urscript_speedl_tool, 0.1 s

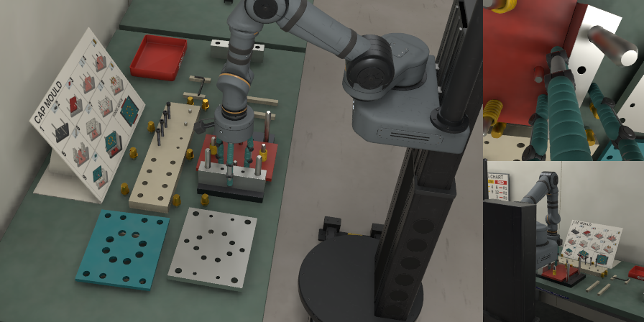R 24 1243 1240, 1 100 -3, 77 -3 -63, 65. Base. Camera 1304, 3 70 72, 100 -4 0

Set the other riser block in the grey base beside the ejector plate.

speedl(in_tool([-0.009, 0.002, -0.190, 0.00, 0.00, 0.00]), a=5)
rq_move(126)
set_base([0.000, 0.000, 0.00])
